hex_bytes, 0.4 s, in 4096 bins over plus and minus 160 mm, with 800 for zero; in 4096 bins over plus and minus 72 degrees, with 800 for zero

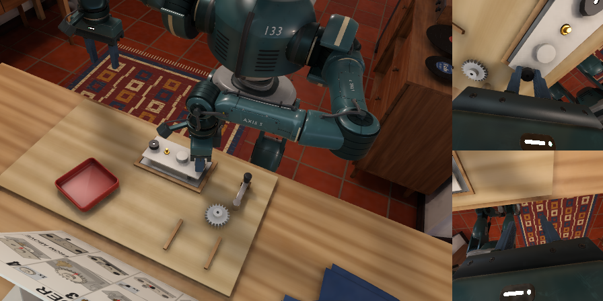R -261 566 746, 0 100 0, -96 0 29, 50. L 6 675 513, 0 100 0, -4 0 100, 25. Base. Camera 737, 8 77 63, 99 -11 0

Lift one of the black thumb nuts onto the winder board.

8008008008008008008B17F48008008007FF61BFFF800800800
